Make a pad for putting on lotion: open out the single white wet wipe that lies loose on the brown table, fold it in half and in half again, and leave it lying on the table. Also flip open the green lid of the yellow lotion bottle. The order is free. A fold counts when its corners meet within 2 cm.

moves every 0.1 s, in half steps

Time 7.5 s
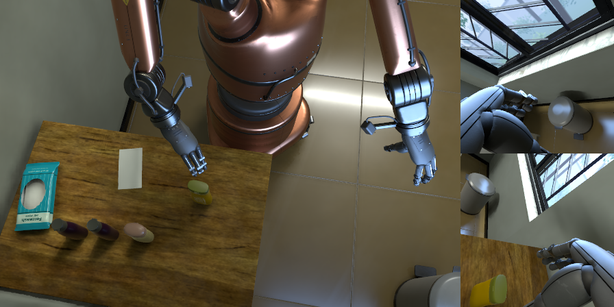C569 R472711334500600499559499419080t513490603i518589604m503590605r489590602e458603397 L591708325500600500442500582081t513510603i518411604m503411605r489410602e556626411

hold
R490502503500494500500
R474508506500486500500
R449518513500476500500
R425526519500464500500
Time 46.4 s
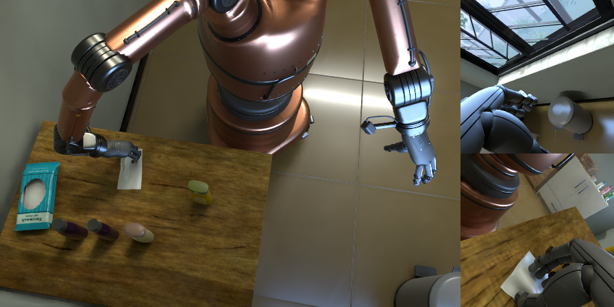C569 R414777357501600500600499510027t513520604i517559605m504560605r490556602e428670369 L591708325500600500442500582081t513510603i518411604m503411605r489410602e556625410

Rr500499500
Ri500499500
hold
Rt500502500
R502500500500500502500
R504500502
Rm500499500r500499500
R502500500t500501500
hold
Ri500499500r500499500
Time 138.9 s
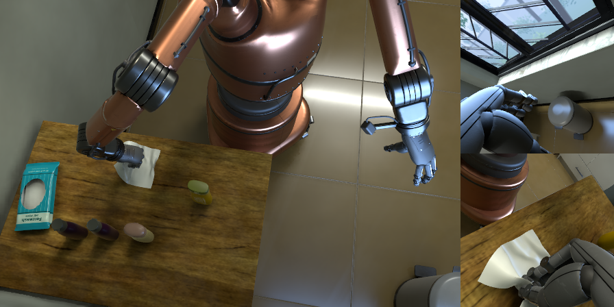C569 R419770352464593508593536500000t512528604i518539604m504538605r489538602e457659351 L591708325500600500442500582081t513510603i518411604m503411605r489410602e556625410

R520498495511500549500
R522500496511500549500
R522504496511500549500
R520506495511500547500
R518506497511498545500
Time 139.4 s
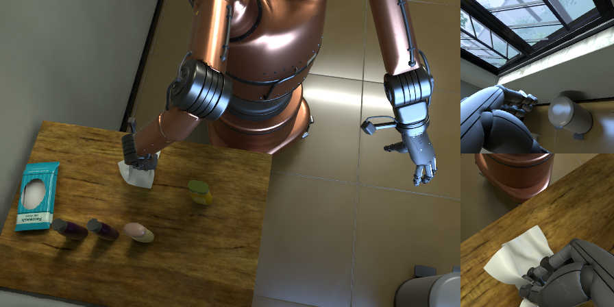C569 R423770351430570516571570505000t512528604i518539604m504538605r489538602e485661346 L591708325500600500442500582081t513510603i518411604m503411605r489410602e556625410

R512506497508498537500
R508504497504500526500
R504502498
hold
hold
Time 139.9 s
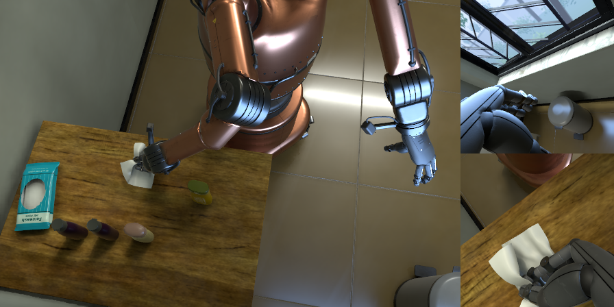C569 R425771351415550519552585509000t512529604i518539604m504538605r489538602e500670346 L591708325500600500442500582081t513510603i518411604m503411605r489410602e556625410

hold
hold
hold
hold
hold
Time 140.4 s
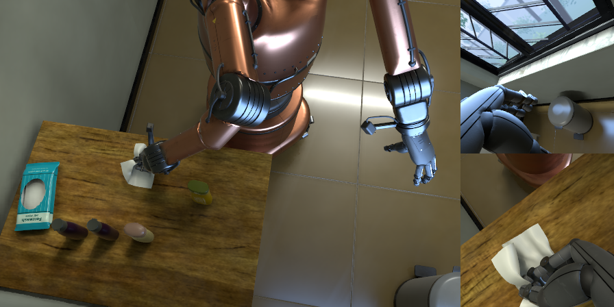C569 R425771351416550519552585509000t512529604i518539604m504538605r489538602e500670346 L591708325500600500442500582081t513510603i518411604m503411605r489410602e556625410

hold
hold
hold
hold
hold
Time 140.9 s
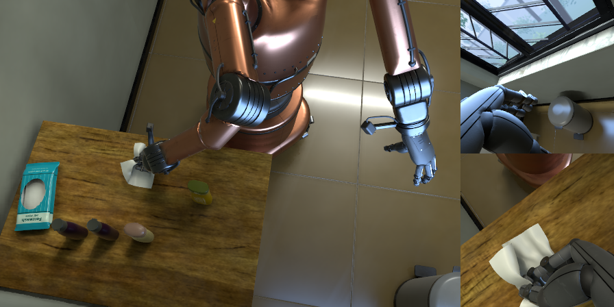C569 R425771351416550519552585509000t512529604i518539604m504538605r489538602e500670346 L591708325500600500442500582081t513510603i518411604m503411605r489410602e556625410

hold
hold
hold
hold
hold
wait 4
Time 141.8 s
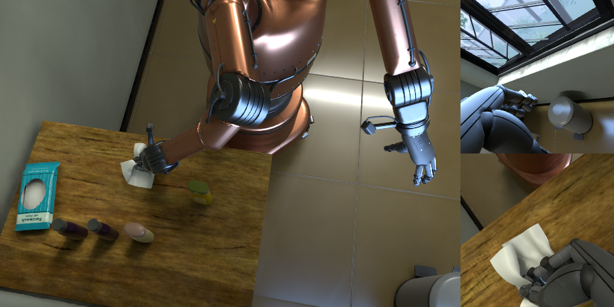C569 R425771351416550519552585509000t512529604i518539604m504538605r489538602e500670346 L591708325500600500442500582081t513510603i518411604m503411605r489410602e556625410

hold
hold
hold
hold
hold
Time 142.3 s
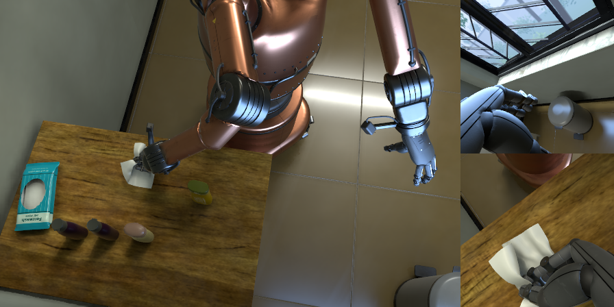C569 R425771351416550519552585509000t512529604i518539604m504538605r489538602e500670346 L591708325500600500442500582081t513510603i518411604m503411605r489410602e556625410

hold
hold
hold
hold
hold
hold
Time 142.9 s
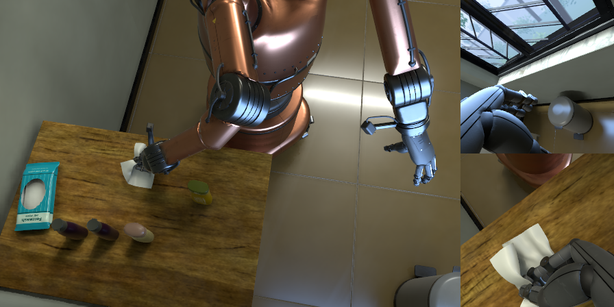C569 R425771351416550519552585509000t512529604i518539604m504538605r489538602e500670346 L591708325500600500442500582081t513510603i518411604m503411605r489410602e556625410

hold
hold
hold
hold
hold
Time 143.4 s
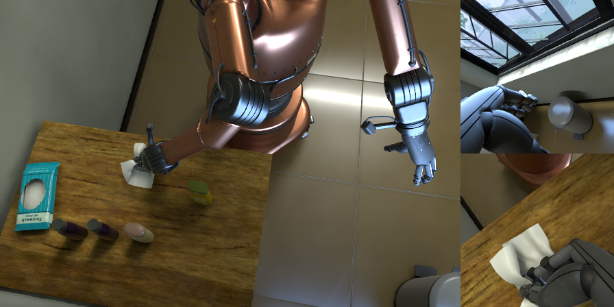C569 R425771351416550519552585509000t512529604i518539604m504538605r489538602e500670346 L591708325500600500442500582081t513510603i518411604m503411605r489410602e556625410

hold
hold
hold
hold
hold
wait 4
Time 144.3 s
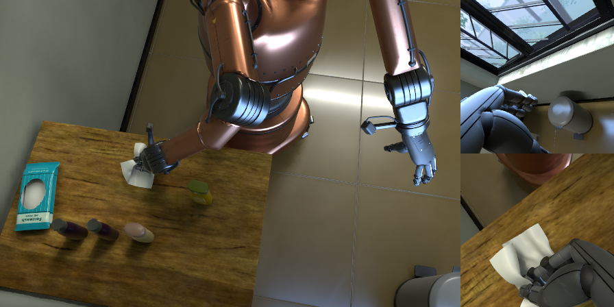C569 R425771351416550519552585509000t512529604i518539604m504538605r489538602e500670346 L591708325500600500442500582081t513510603i518411604m503411605r489410602e556625410

hold
hold
hold
hold
hold
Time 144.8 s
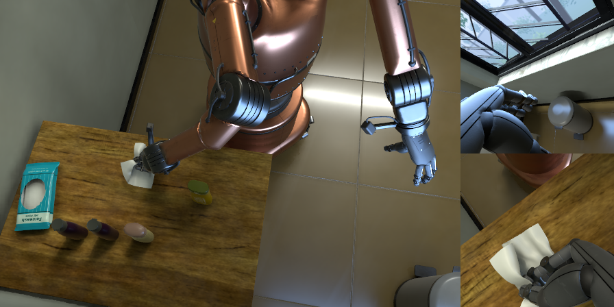C569 R425771351416550519552585509000t512529604i518539604m504538605r489538602e500670346 L591708325500600500442500582081t513510603i518411604m503411605r489410602e556625410

hold
hold
hold
hold
hold
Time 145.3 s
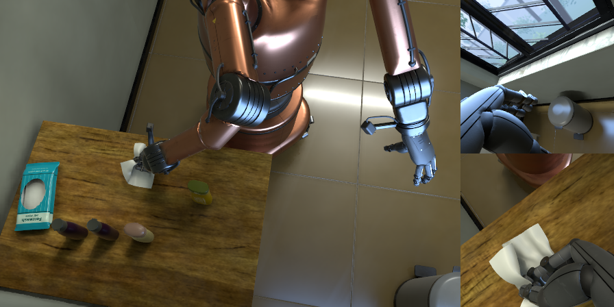C569 R425771351416550519552585509000t512529604i518539604m504538605r489538602e500670346 L591708325500600500442500582081t513510603i518411604m503411605r489410602e556625410

hold
hold
hold
hold
hold
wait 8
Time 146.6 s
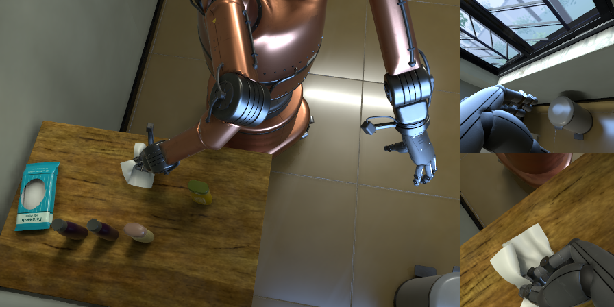C569 R425771351416550519552585509000t512529604i518539604m504538605r489538602e500670346 L591708325500600500442500582081t513510603i518411604m503411605r489410602e556625410

hold
hold
hold
hold
hold
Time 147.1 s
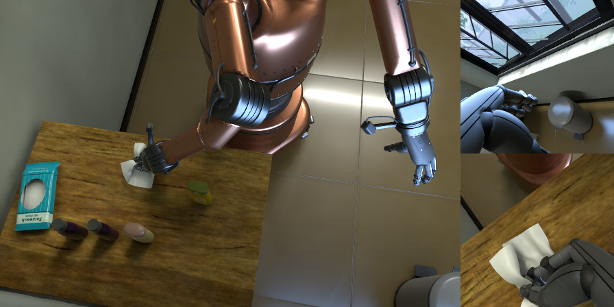C569 R425771351416550519552585509000t512529604i518539604m504538605r489538602e500670346 L591708325500600500442500582081t513510603i518411604m503411605r489410602e556625410

hold
hold
hold
hold
hold
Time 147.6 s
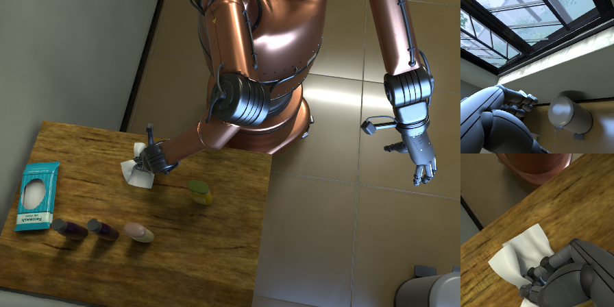C569 R425771351416550519552585509000t512529604i518539604m504538605r489538602e500670346 L591708325500600500442500582081t513510603i518411604m503411605r489410602e556625410

hold
hold
hold
hold
hold
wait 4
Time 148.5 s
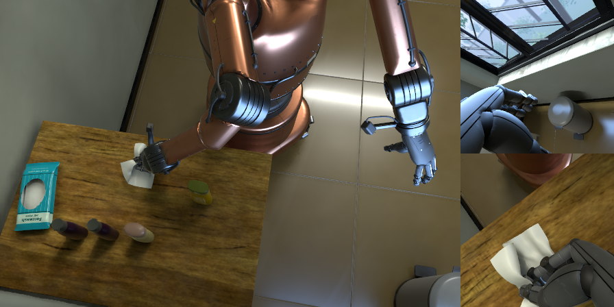C569 R425771351416550519552585509000t512529604i518539604m504538605r489538602e500670346 L591708325500600500442500582081t513510603i518411604m503411605r489410602e556625410

hold
hold
hold
hold
hold
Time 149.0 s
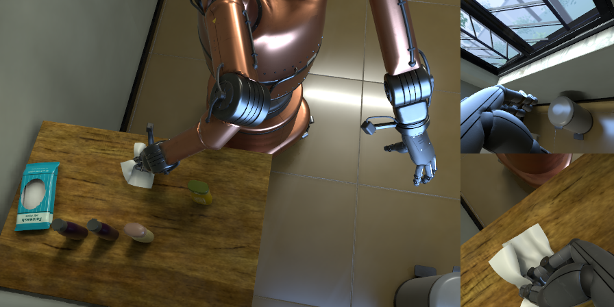C569 R425771351416550519552585509000t512529604i518539604m504538605r489538602e500670346 L591708325500600500442500582081t513510603i518411604m503411605r489410602e556625410

hold
hold
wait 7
R502500500502500504500
R506502500501500508500
R508502499501500510500
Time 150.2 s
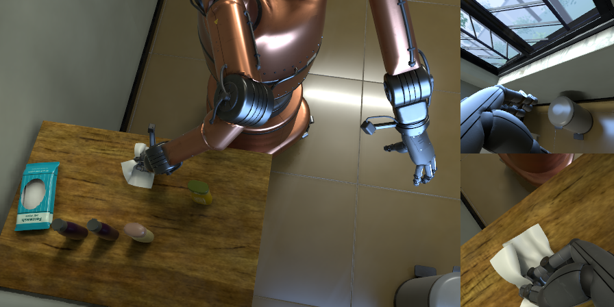C569 R425771351415549519551586510000t512529604i518539604m504538605r489538602e503672347 L591708325500600500442500582081t513510603i518411604m503411605r489410602e556625410

R506502498501500510500
hold
hold
hold
hold
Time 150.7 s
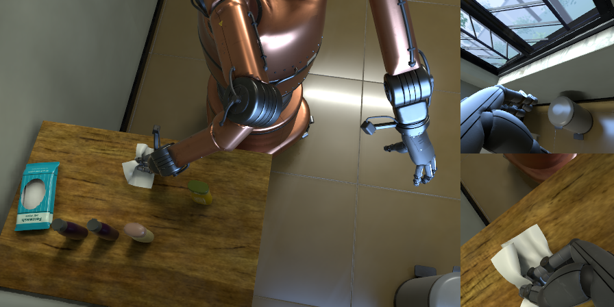C569 R426771351412544519546588510000t512529604i518539604m504538605r489538602e507675348 L591708325500600500442500582081t513510603i518411604m503411605r489410602e556625410

hold
hold
Rt503522491i497487494m500494496
Rt502515495i498496497m499500498r500505501
Rt501504499i500507500m499511500r500510501
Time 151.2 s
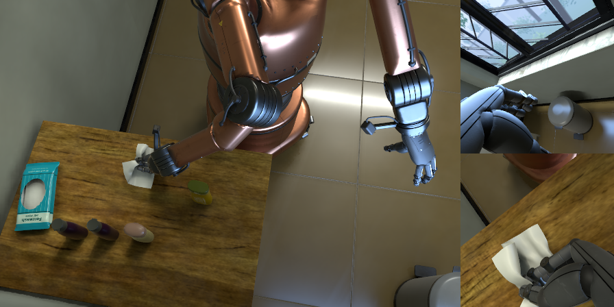C569 R426771351412544519546588510000t512529604i518539605m504538605r489539602e506675348 L591708325500600500442500582081t513510603i518411604m503411605r489410602e556625410

Rt501498500i500513501m500512500r500512500
Rt501495501i500513500m500513500r500510500
Rm500507500
Ri500503500
Rt500499500
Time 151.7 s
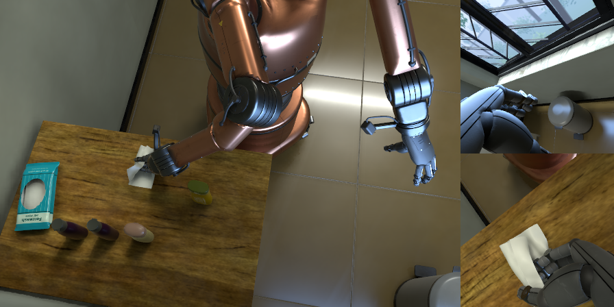C569 R426771351412544519546588510014t513526605i518554605m503552605r489552602e506675348 L591708325500600500442500582081t513510603i518411604m503411605r489410602e556625410

hold
hold
Rm500500501
hold
hold
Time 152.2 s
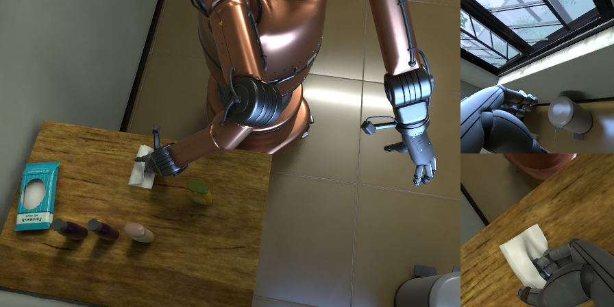C569 R426771351412544519546588510013t513526604i518553605m503552606r489552602e506675348 L591708325500600500442500582081t513510603i518411604m503411605r489410602e556625410

R506498500500500498500
R514496499500500496500
R524494500499500492500
R530490500495500490500
R532480502487500481500
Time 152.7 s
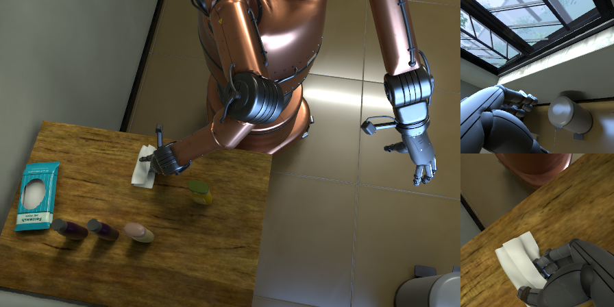C569 R431770350415549518551586509013t513526604i518553605m503552606r489552602e507670348 L591708325500600500442500582081t513510603i518411604m503411605r489410602e556625410

R530472504480502473500
R522464505476504464500e365366511
R514458503475506458500e350376530
R500454496479510452500e381414536
R489456491485510449500
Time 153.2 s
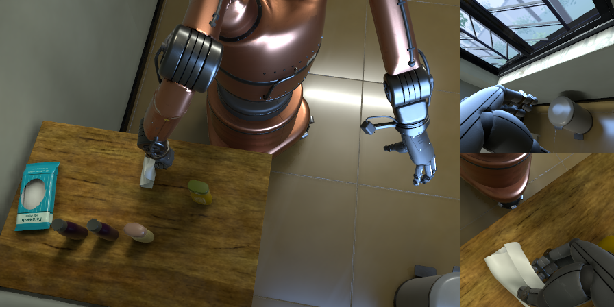C569 R437761350437577509577563490013t513526604i518552605m503552606r489552602e476640352 L591708325500600500442500582081t513510603i518411604m503411605r489410602e556625410

R473462490490510445500
R457472489492508445500
R443482488492506445500
R441490490491504449500
R452492493493504461500
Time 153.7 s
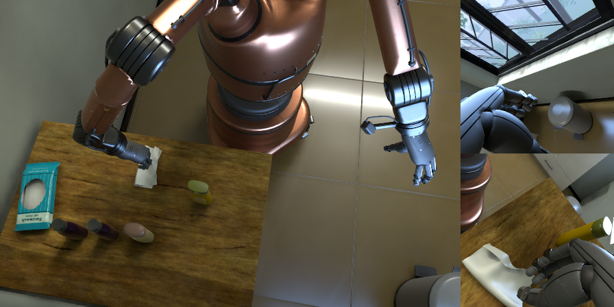C569 R428755347478597504596522481013t513526604i518552605m503552606r489552602e454645357 L591708325500600500442500582081t513510603i518411604m503411605r489410602e556625410

R468494494494502474500
R486498497497502486500
R496500500
hold
hold
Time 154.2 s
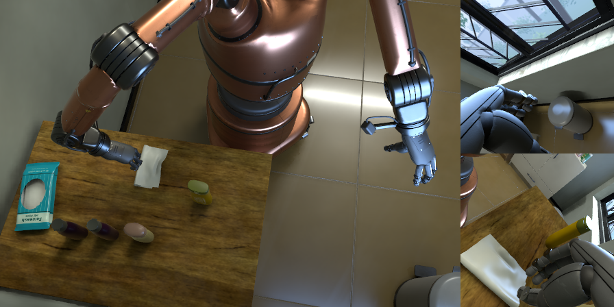C569 R423754346495600501598505479013t513526604i518552605m503552606r489552602e447650358 L591708325500600500442500582081t513510603i518411604m503411605r489410602e556625410

hold
R510508503502500506500t500496500i500504500m500504499r500504500
R520518505503500514500
R534530506504500526500r500504500
R543542509508500535500m500502500
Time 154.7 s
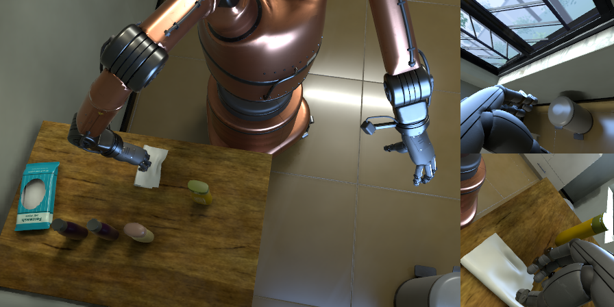C569 R427759347484599503596516479020t513523604i518556605m503556605r489556602e452648356 L591708325500600500442500582081t513510603i518411604m503411605r489410602e556625410

R549546511509500539500
R545546511508498537500
R533542510506498526500
R520538507503500516500
R510530503
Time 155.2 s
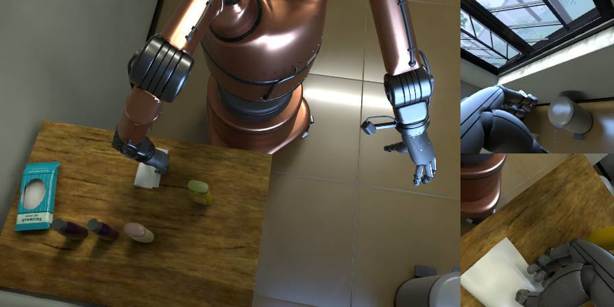C569 R436771349457590509588544481021t513522604i518556605m503556605r489557602e464650351 L591708325500600500442500582081t513510603i518411604m503411605r489410602e556625410

R502524502500500502500
R500518500
R500514500
R500510498
R500506500
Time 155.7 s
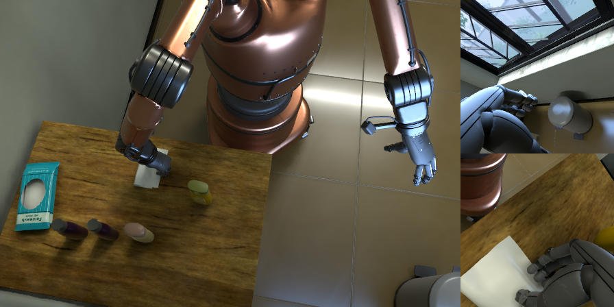C569 R436776349457590509588544481021t513522604i518556605m503556605r489557602e464654350 L591708325500600500442500582081t513510603i518411604m503411605r489410602e556625410

R498502502
R496500502
R494500502
R492500503
R492500503
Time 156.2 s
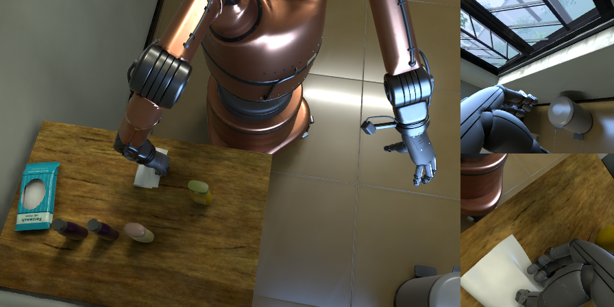C569 R435776350457590509588544481021t513522604i518556605m503556605r489557602e463654350 L591708325500600500442500582081t513510603i518411604m503411605r489410602e556625410

R492500501
R492500501i499500501
R494500502
R496500502
hold
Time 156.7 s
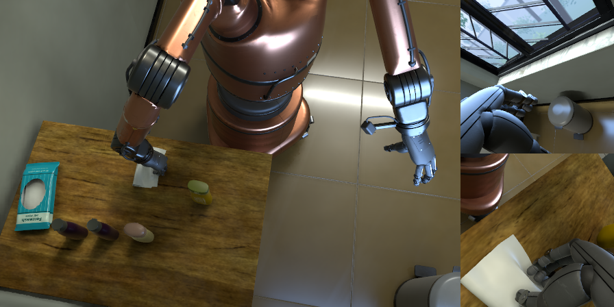C569 R433776350457590509588544481021t513522604i517555606m503556605r489557602e462655350 L591708325500600500442500582081t513510603i518411604m503411605r489410602e556625410

R500496500i500502500
R500490500
R500482500
R500476500500500498500t500494500i501506500m500506500r500506500
R498470498499500492500t500491500i501509500m500509500r500509500
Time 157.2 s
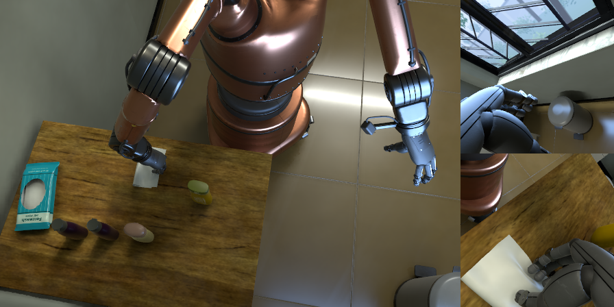C569 R433772350458590509589543481026t513520604i517559606m503559605r489559602e463652351 L591708325500600500442500582081t513510603i518411604m503411605r489410602e556625410

R494466494497500484500
R489462487494500472500
R487462485492500463500
R489468487494500468500
R493478491496500476500
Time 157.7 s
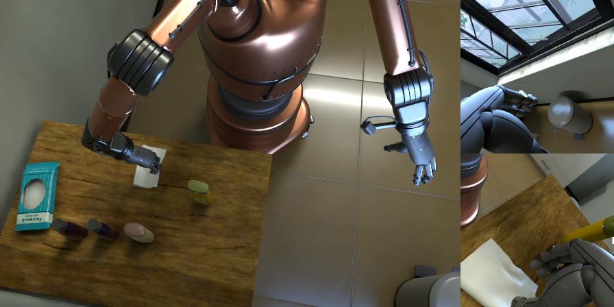C569 R432763347481598504596520480039t513514604i518566606m503565605r489566602e455649355 L591708325500600500442500582081t513510603i518411604m503411605r489410602e556625410

R496490496
hold
hold
R504506502498500494500t500505500i500494500m500495500r500495500
R510516505497500490500
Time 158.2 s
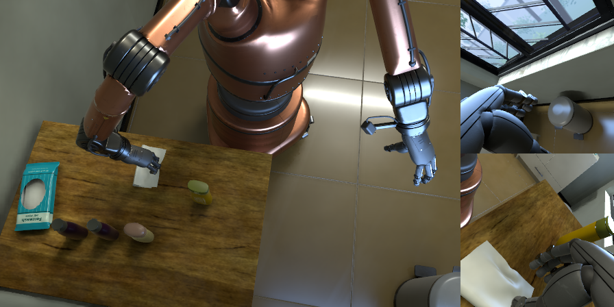C569 R432763346489599503597511480035t513515604i518563606m503563605r489564602e452651355 L591708325500600500442500582081t513510603i518411604m503411605r489410602e556625410

R515530509495502484500t500505500r500495500
R523538512495500480500t500504500i500496500m500496500r500496500
R519538511495500480500t500502500m500499500
R515536509497500484500t500502500
R510528505499500490500i500498500m500499500
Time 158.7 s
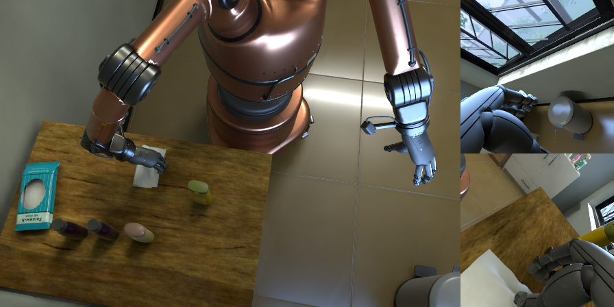C569 R437772348504600500598496479026t513519604i518558606m503559605r489559602e446662356 L591708325500600500442500582081t513510603i518411604m503411605r489410602e556625410

R506520502498500496500t500502500
R502518502m500499500
R500518500t500501500i500501500m500499500
R498512500
R500508500
